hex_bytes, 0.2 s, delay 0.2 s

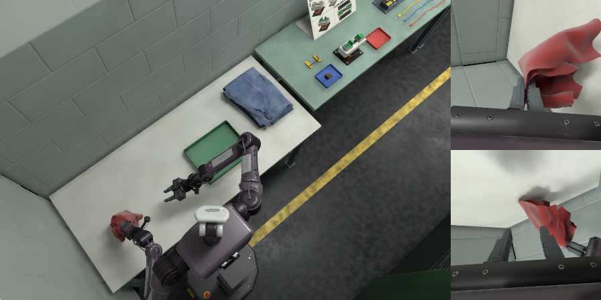R -299 1997 506, -77 59 -23, 14 -19 -97, 44. L -511 1964 345, -68 59 44, 48 80 -35, 4. Base. Camera 2206, 1 93 36, 100 -1 0

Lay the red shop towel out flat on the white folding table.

8247E67BB7A47D966F9AA87176F7DF83F8427F3F37800800800
